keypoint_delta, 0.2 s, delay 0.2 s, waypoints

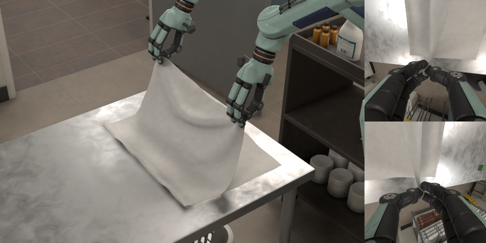R -80 966 1774, -44 87 -20, -70 -48 -53, 0, tips 0 -13 174, 15 -2 176, -15 2 178. L 160 965 1412, -31 92 -23, 75 38 54, 0, tips 0 8 176, 15 -3 178, -15 -1 178. Camera 1191, 0 57 82, 100 0 0

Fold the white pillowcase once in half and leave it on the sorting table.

R549562538502501498502501498t500518491i500488493m500483491 L552563538494497496494495496t500477487i500519490m500518491
